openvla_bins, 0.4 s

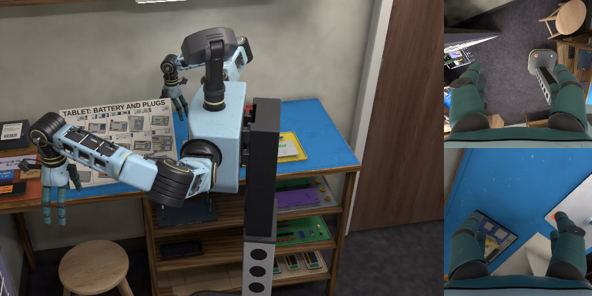R -209 -157 2375, 0 82 58, 78 36 -51, 112, tips 19 -66 131, 19 66 131, -19 66 131, -19 -66 131. L -400 139 1405, -1 81 59, 10 -58 81, 112, tips 19 66 131, 19 -66 131, -19 -66 131, -19 66 131. Base. Camera 2227, 1 -81 -59

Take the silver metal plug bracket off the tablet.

85 128 128 129 88 98 255 128 128 128 128 128 128 128 128 128 128 128 128 128 128 128 128 128 128 255 128 128 128 128 128 128 128 128 128 128 128 128 128 128 128
